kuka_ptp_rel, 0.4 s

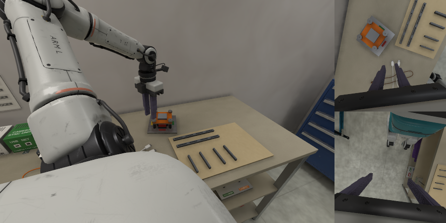R joints 125 30 -89 100 -56 102 -106, 371 -104 1205, 0 0 -100, 0 100 0, 128. L joints 25 133 -57 103 -53 63 -1, 213 615 1031, 0 1 -100, 43 -90 -1, 34. Torso joints 404. Base. Head 70 33. Camera 100 83 1394, 29 79 -54, 94 -34 0

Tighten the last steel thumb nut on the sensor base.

R: PTP_REL {A1 0.01, A2 0.10, A3 0.02, A4 0.09, A5 0.01, A6 -0.01, A7 0.01}
L: PTP_REL {A1 0.17, A2 0.76, A3 0.01, A4 0.89, A5 0.20, A6 -0.03, A7 0.73}
